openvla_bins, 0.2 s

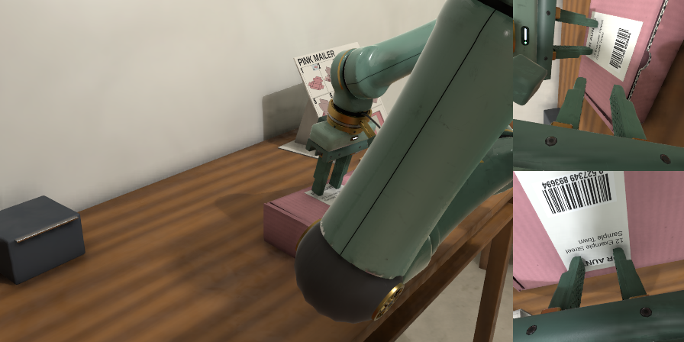R 123 22 935, -17 82 55, -76 25 -60, 34. L 170 31 817, -54 22 81, 33 94 -4, 29. Base. Camera 463, 0 -92 -38

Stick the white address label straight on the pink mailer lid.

128 128 128 128 128 128 79 110 126 111 128 135 130 83 128 128 128
